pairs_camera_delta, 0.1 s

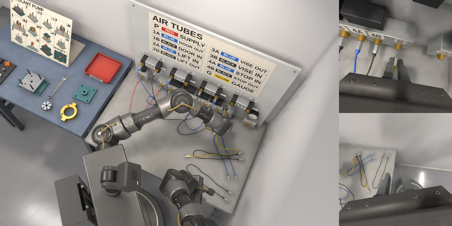R 149 360 1406, 43 45 78, -12 89 -44, 28. L 300 45 1796, 20 -7 98, 90 41 -16, 12. Base. Camera 1692, 5 -44 -90

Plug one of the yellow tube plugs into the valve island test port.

R: position x=+0 y=+0 z=+0 | L: position x=+1 y=-3 z=+1 rotation rx=-0.1 ry=+0.0 rz=+0.0 grip=-12 | base forward=+0 left=+0 turn_left=+0.0
